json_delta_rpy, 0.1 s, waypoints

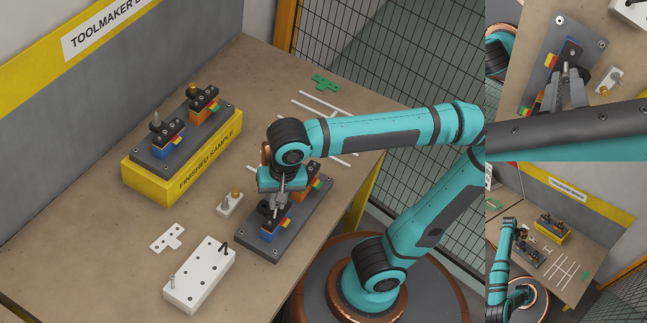R 354 197 150, 0 0 -100, 86 52 0, 12. Camera 147 1043 1292, 22 -62 -76, -91 -41 7

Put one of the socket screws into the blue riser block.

{"arm": {"position": {"x": 0.0, "y": 0.0, "z": -12.0}, "rotation": {"roll": -0.1, "pitch": 0.2, "yaw": 0.0}, "grip": 0.00}}
